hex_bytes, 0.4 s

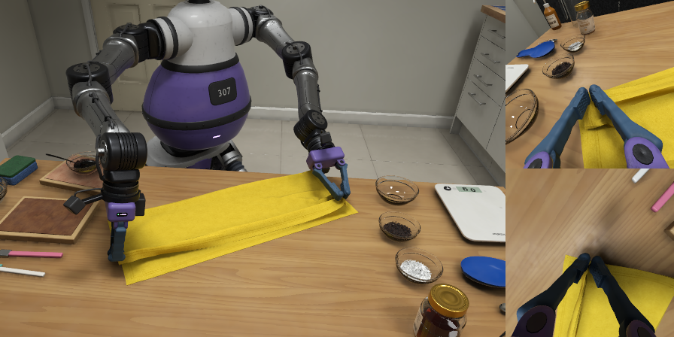R -254 565 588, -14 96 -23, -37 16 91, 2. L 226 560 797, 30 43 -85, -94 0 -33, 2. Camera 1356, 1 53 85, 100 -2 0

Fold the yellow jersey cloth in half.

7EC7DA8A7800800800F1875A7E6884800800800F3F
